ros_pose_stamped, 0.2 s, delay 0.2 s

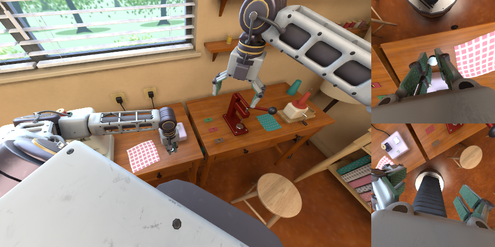R 502 79 454, 0 0 -100, 0 -100 0, 112. L 400 294 98, 0 0 -100, -78 62 0, 19. Camera 94 40 764, 56 31 -76, 48 -88 0
right_pose: {position: {x: 0.5018, y: 0.0789, z: 0.4538}, orientation: {x: 1.000, y: 0.000, z: -0.001, w: 0.001}}
right_gripper: {position: 0.1119}
left_pose: {position: {x: 0.4000, y: 0.2938, z: 0.0983}, orientation: {x: 0.436, y: -0.900, z: 0.002, w: 0.002}}
left_gripper: {position: 0.0194}

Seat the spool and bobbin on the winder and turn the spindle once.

right_pose: {position: {x: 0.5017, y: 0.0789, z: 0.4538}, orientation: {x: 1.000, y: 0.000, z: 0.000, w: 0.001}}
left_pose: {position: {x: 0.4596, y: 0.3050, z: 0.1203}, orientation: {x: 0.304, y: -0.953, z: 0.001, w: 0.000}}
left_gripper: {position: 0.0135}
